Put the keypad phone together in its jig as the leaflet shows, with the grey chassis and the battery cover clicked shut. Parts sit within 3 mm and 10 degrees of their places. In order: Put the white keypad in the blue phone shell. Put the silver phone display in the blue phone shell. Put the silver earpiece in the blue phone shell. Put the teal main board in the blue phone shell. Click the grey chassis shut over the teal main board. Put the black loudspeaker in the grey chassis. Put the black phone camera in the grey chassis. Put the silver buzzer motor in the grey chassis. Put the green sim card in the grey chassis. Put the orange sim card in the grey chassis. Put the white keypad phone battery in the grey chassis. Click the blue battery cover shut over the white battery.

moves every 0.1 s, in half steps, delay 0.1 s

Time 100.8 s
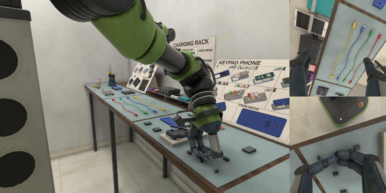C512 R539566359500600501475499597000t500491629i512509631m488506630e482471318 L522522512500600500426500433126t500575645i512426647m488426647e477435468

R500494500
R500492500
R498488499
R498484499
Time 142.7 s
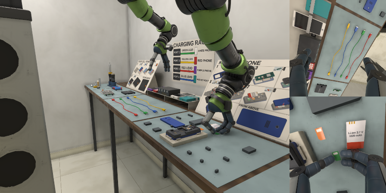C512 R566569404495600499595505530013t500485629i512514630m488514630e535459366 L522514512493600493426490433126t500575645i512426647m488426647e483421474

hold
hold
Rt500499501
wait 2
R499500498t500505500i500495500m500495500
hold
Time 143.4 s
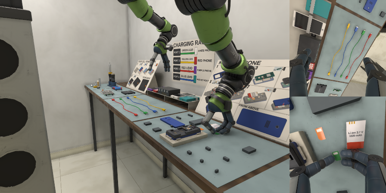C512 R566569404495600499595505530013t500485630i512514631m488514631e534459366 L522514512493600493426490433126t500575645i512426647m488426647e483421474

Rt500505500i500495500m500495500
Rt500505500i500495500m500495500
Rt500501499i500499499m500499499
Rt500503498i500497498m500498498
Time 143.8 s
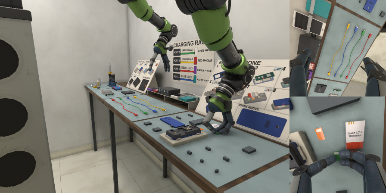C512 R566568404495600499595505530005t500488630i512511632m488511632e535459367 L522514512493600493426490433126t500575645i512426647m488426647e483421474

Rt500504497m500497497
Rm500497498
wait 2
R497494497
R495488496
